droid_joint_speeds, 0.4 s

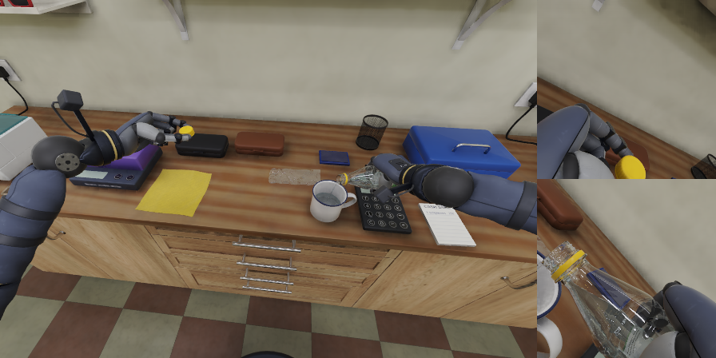R joints 89 62 -106 115 -150 40 -115, 583 -221 910, 31 4 -95, 89 32 31, 14, tips 17 22 122, 17 56 122, 4 46 124, -12 52 120, -28 65 109. L joints 12 50 4 119 74 -47 67, 546 243 1064, 30 -90 -31, -95 -31 0, 14, tips 15 -26 124, 15 -65 125, 6 -45 63, -10 -43 56, -22 -41 51. Torso joints 655. Camera 130 8 1367, 69 7 -72, 11 -99 0

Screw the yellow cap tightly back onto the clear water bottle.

[-0.04, 0.05, 0.02, -0.08, 0.19, -0.27, 0.04, 0.99, 0.000, 0.000, 0.000, 0.000, 0.000, 0.000, 0.000, 0.000, 0.000, 0.000, 0.000, 0.000, 0.000, 0.000, 0.000, 0.00, 0.00, 0.00, 0.00, 0.00, 0.00, 0.00, 1.00, 0.000, 0.000, 0.000, 0.000, 0.000, 0.000, 0.000, 0.000, 0.000, 0.000, 0.000, 0.000, 0.000, 0.000, 0.000, 0.000]
